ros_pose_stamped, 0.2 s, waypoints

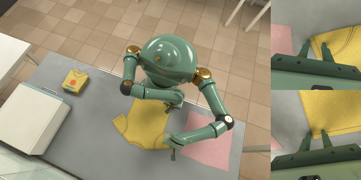R 385 130 14, -1 0 -100, 0 -100 0, 32. L 620 201 14, -1 0 -100, -1 -100 0, 36. Base. Camera 760 42 1060, -35 -17 -92, -39 92 -2
right_pose: {position: {x: 0.3848, y: 0.1297, z: 0.0144}, orientation: {x: -1.000, y: -0.002, z: 0.005, w: 0.002}}
right_gripper: {position: 0.0320}
left_pose: {position: {x: 0.6196, y: 0.2010, z: 0.0143}, orientation: {x: 1.000, y: -0.005, z: -0.003, w: 0.000}}
left_gripper: {position: 0.0356}
base: {forward: 0.0000, left: 0.0000, turn_left: 0.000}

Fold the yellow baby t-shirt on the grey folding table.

right_pose: {position: {x: 0.3856, y: 0.1301, z: 0.0094}, orientation: {x: -1.000, y: -0.002, z: 0.006, w: 0.002}}
left_pose: {position: {x: 0.6202, y: 0.2012, z: 0.0089}, orientation: {x: 1.000, y: -0.004, z: -0.004, w: 0.001}}
base: {forward: 0.0000, left: -0.0003, turn_left: -0.001}
